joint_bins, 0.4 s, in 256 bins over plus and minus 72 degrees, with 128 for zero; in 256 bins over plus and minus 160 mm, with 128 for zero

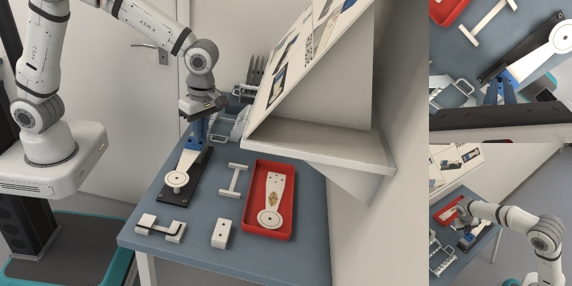R joints 6 19 100 0 61 37, 563 -51 89, 0 1 -100, -68 -73 0, 11. Torso joints 371. Camera 663 -742 553, -7 82 -57, 99 12 4

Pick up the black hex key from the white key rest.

146 129 126 146 133 147 25 128
